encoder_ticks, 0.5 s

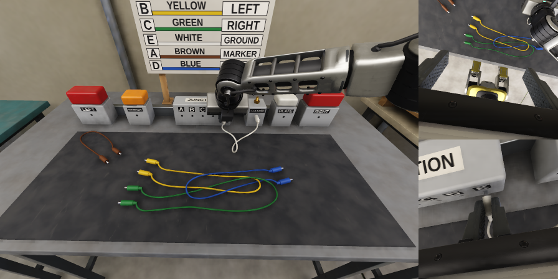R joints 100 17 -109 83 -109 64 75, 584 -49 52, 50 0 -86, 0 -100 0, 12. L joints 146 9 -118 50 -38 115 -142, 430 107 430, 0 0 -100, 0 -100 0, 110. Torso joints 349. Base. Head 0 43. Camera 123 0 386, 73 0 -68, 0 -100 0
3182,2239,805,2996,813,2774,2896,12,3713,2154,703,2611,1620,3356,432,110,349,0,0,2048,2049,2537

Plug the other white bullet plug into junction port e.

3177,2234,807,2976,818,2769,2880,0,3711,2153,702,2608,1619,3357,430,110,349,0,0,2048,2048,2536
